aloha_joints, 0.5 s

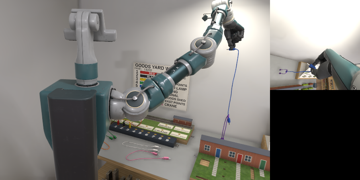R joints 139 51 -107 33 61 -95 8, 492 -644 575, -18 -18 -97, 69 -72 0, 1, tips 15 35 124, 16 56 125, 7 45 63, -10 43 56, -22 41 51. Torso joints 728. Camera -616 -199 675, 95 4 -30, 5 -100 2
[2.426, 0.887, -1.860, 0.577, 1.067, -1.650, 0.141, 0.01, 0.015, 0.035, 0.124, 0.016, 0.056, 0.125, 0.007, 0.045, 0.063, -0.010, 0.043, 0.056, -0.022, 0.041, 0.051, 0.728]

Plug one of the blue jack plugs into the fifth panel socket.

[2.436, 0.906, -1.852, 0.617, 1.073, -1.655, 0.134, 0.00, 0.018, 0.055, 0.117, 0.020, 0.034, 0.116, 0.006, 0.045, 0.062, -0.011, 0.042, 0.056, -0.021, 0.041, 0.052, 0.728]
